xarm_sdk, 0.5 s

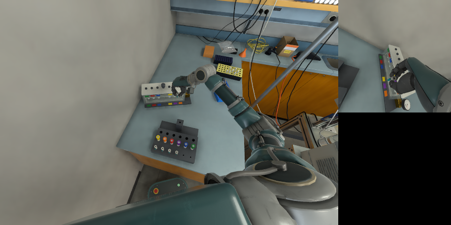R 569 -170 186, 4 5 -100, 67 74 6, 6, tips 15 35 124, 24 57 125, 6 55 125, -10 42 58, -22 42 53. Base. Head -13 58. Camera 121 -20 737, 52 -11 -85, -22 -98 0
arm.set_servo_cartesian([569.3, -170.1, 186.0, 176.4, 0.1, 137.5])
arm.set_gripper_position(52)
arm.move_thumb(15.4, 35.3, 123.6)
arm.move_index(24.0, 56.8, 125.3)
arm.move_middle(5.8, 55.4, 125.2)
arm.move_ring(-10.5, 42.0, 57.7)
arm.move_little(-21.9, 41.5, 52.6)
base.move(0.0, 0.0, 0.0)
head.move(-12.6, 58.0)

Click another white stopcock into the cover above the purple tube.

arm.set_servo_cartesian([689.9, -186.5, 186.9, 176.0, 0.3, 143.1])
arm.set_gripper_position(0)
arm.move_thumb(15.3, 40.8, 121.9)
arm.move_index(23.4, 53.7, 124.3)
arm.move_middle(5.7, 53.0, 124.3)
arm.move_ring(-10.6, 42.1, 57.5)
arm.move_little(-21.6, 41.6, 52.6)
base.move(0.0, 0.1, 0.0)
head.move(-12.7, 58.0)
